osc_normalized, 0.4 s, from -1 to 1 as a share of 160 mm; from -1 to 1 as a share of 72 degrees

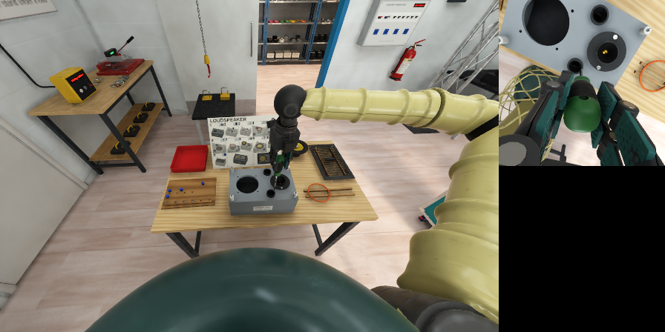R 536 -153 331, 0 -1 -100, 13 -99 1, 30. Base. Head -5 48. Camera 129 -8 777, 67 -6 -74, -9 -100 0

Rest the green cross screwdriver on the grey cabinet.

[-0.030, 0.077, -0.021, 0.006, 0.004, 0.344, 1.00, 0.000, 0.000, 0.000, 0.000, 0.000]
